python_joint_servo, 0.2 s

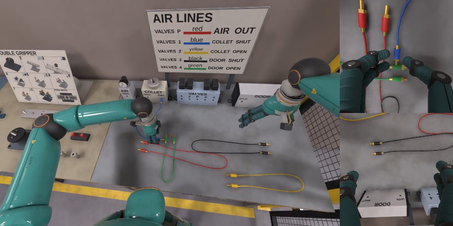R joints -36 147 35 87 -44 73 108, 446 -353 213, 0 0 -100, 0 100 0, 126, tips 0 -75 146, 12 74 147, -12 74 147. L joints 85 42 -73 99 -92 85 74, 436 54 49, -1 -5 -100, 100 0 -1, 22, tips 0 20 145, 12 -19 147, -12 -19 146. Torso joints 487. Base. Camera 149 -104 732, 51 14 -85, 13 -99 -8
right.servo_j([-0.624, 2.559, 0.615, 1.525, -0.771, 1.270, 1.877])
right.gripper.move(0.126)
right.move_thumb(0.000, -0.075, 0.146)
right.move_index(0.012, 0.074, 0.147)
right.move_middle(-0.012, 0.074, 0.147)
left.servo_j([1.489, 0.725, -1.267, 1.721, -1.611, 1.478, 1.291])
left.gripper.move(0.022)
left.move_thumb(0.000, 0.020, 0.145)
left.move_index(0.012, -0.019, 0.147)
left.move_middle(-0.012, -0.019, 0.146)
torso.move(0.487)
base.move(0.000, 0.000, 0.000)

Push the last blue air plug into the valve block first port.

left.servo_j([1.486, 0.723, -1.269, 1.720, -1.614, 1.475, 1.290])
left.move_thumb(0.000, 0.020, 0.146)
left.move_middle(-0.012, -0.020, 0.146)
